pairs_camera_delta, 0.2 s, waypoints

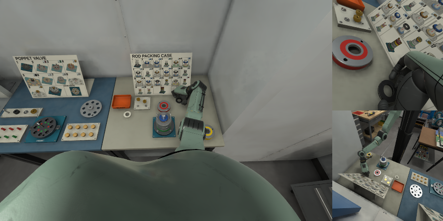R 95 -76 1077, -1 54 84, -67 -63 39, 35, tips 20 19 135, 21 94 136, 8 53 89, -14 49 80. Base. Head 34 58. Camera 878, 0 -53 -85

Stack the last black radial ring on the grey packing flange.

position x=+0 y=+4 z=+4 rotation rx=+0.1 ry=+0.1 rz=+0.0 grip=-1 thumb thumb_x=+0 thumb_y=+0 thumb_z=+0 index index_x=+0 index_y=+0 index_z=+0 middle middle_x=+0 middle_y=+0 middle_z=+0 ring ring_x=+0 ring_y=+0 ring_z=+0 | base forward=+0 left=+0 turn_left=+0.0 | head pan=-0.1 tilt=+0.0
